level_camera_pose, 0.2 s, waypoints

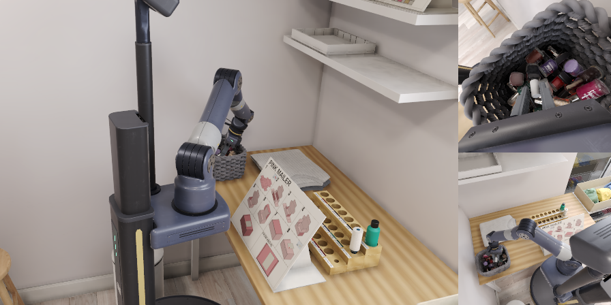R 11 942 1922, -40 91 3, 7 0 100, 23. Base. Camera 1034, 2 44 90, 100 -4 0
R503735730460591503507500600023 B500500500

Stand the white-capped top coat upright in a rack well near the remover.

R503735731460591503507500600019
